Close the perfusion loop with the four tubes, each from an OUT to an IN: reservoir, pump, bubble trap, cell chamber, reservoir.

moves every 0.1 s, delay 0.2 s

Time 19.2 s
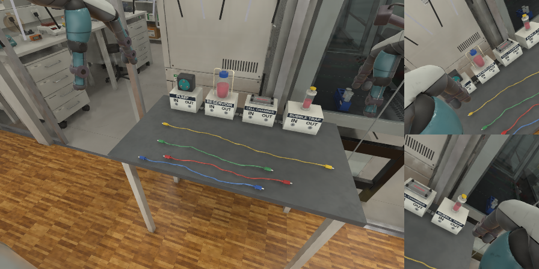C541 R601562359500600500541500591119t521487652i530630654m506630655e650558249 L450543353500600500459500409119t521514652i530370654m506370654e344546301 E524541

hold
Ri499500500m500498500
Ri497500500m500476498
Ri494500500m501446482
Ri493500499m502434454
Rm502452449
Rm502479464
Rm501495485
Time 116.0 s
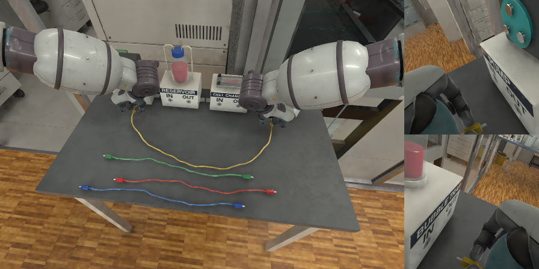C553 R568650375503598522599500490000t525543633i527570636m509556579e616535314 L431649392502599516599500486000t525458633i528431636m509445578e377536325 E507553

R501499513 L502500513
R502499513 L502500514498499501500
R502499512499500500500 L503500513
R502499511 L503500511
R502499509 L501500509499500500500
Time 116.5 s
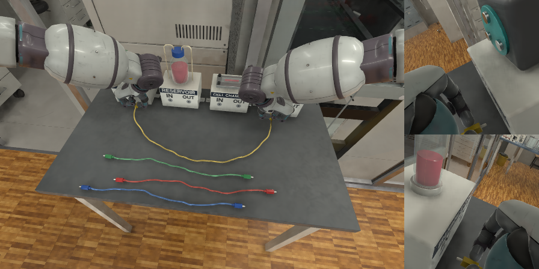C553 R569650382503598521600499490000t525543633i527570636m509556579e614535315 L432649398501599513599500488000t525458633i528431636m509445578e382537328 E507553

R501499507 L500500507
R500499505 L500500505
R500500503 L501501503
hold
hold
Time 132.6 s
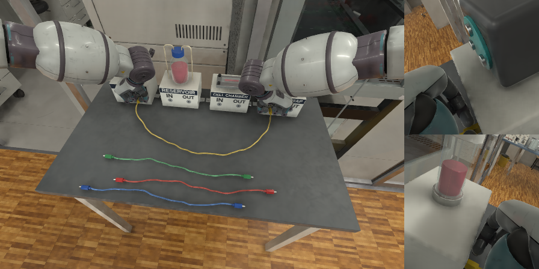C553 R570650389502598520600499491014t524534634i526582635m509555592e612537316 L433649405516598515598486485000t524458633i527431636m509445578e377538325 E507553

Lt502491496i502509495
L500500502
L501500503
hold
L501500503
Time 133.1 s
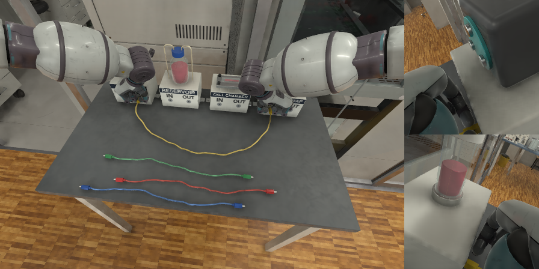C553 R570650389502598520600499491014t524534634i526582635m509555592e612537317 L433650405516597515598486485000t524457633i528431636m509445578e378538325 E507553

L500500503
L501500504
hold
L501500504
L500501500
hold
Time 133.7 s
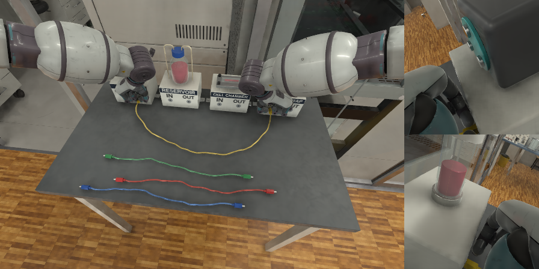C553 R570650389502598520600499491014t524534634i526582635m509555592e612537317 L433650406516598515598486485000t524457633i528431636m509445578e378539325 E507553

hold
L500500501
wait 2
L501500501
L501500502499500500500
hold
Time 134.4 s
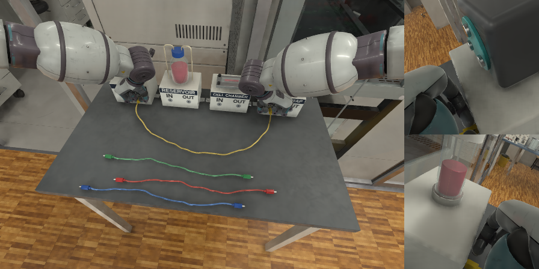C553 R570650389502598520600499491014t524534634i526582635m509555592e612537317 L433650406516597516598486485000t524457633i528431636m509445578e378539325 E507553

L501499502
L501499503
hold
hold
L501500503
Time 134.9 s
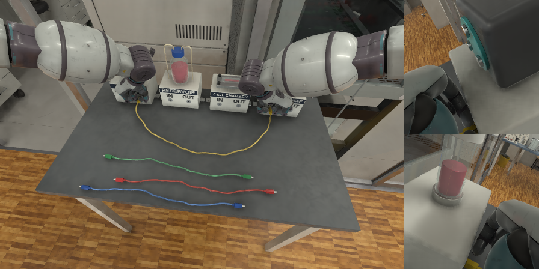C553 R570650389502598520600499491014t524534634i526582635m509555592e612537317 L433650406516598515598486485000t524457633i528431636m509445578e378539325 E507553

L501500504
hold
L501500504
L501500504
L501500505
hold
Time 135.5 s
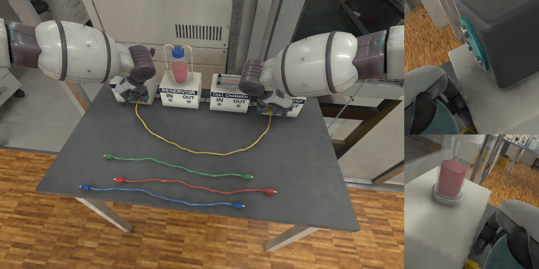C553 R570650389502598520600499491014t524534634i526582635m509555592e612537317 L433650406516598515598486485000t523457633i528431636m509445578e378539326 E507553

L501500505t504491496
hold
L501499505
L501500505
hold
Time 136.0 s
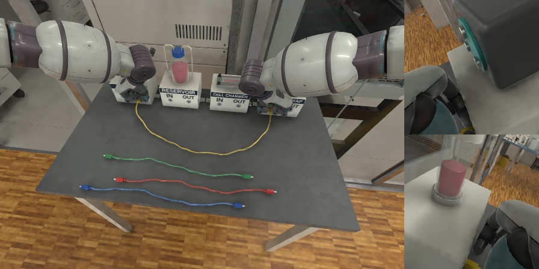C553 R570650389502598520600499491014t524534634i526582635m509555592e612537317 L433650407516598515598486485000t524457633i528431636m509445578e379539326 E507553

hold
L501499504
hold
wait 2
L500499502
L500499501
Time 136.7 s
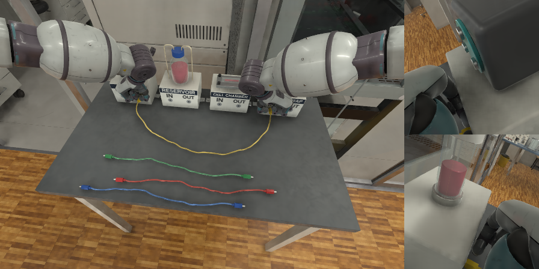C553 R570650389502598520600499491014t524534634i526582635m509555592e612537317 L433650407516598515598486485000t524457633i528431636m509445578e379539326 E507553

L500499500
L500499499
hold
L500499498
hold
L500499498
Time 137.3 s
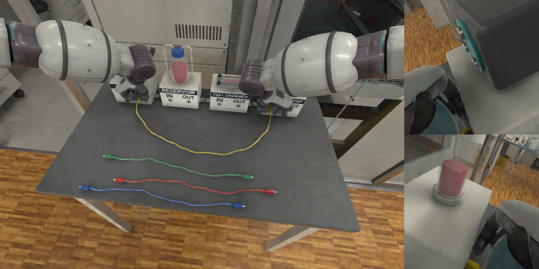C553 R570650389502598520600499491014t524534634i526582635m509555592e612537316 L433650407516598515598486485000t525457633i528431636m509445578e378539325 E507553

L500499498
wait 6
Lt501495498i501505497
Lt499500500i500501500
L500499499t500501500i500499500
Lt500501500
L500500500t500501500i500498500
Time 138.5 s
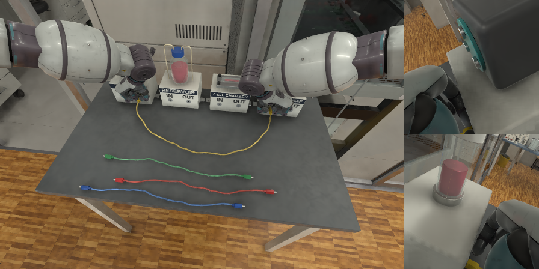C553 R570650389502598520600499491014t524534634i526582635m509555592e612537316 L433650406516598515598486485000t526458633i528431636m509445578e378539325 E507553

Lt500502500i500498500
Lt500505500i499494500m500501502
Lt499504500i499493499m500501507
Lt499502500m500502509
Lt499499500m500501509
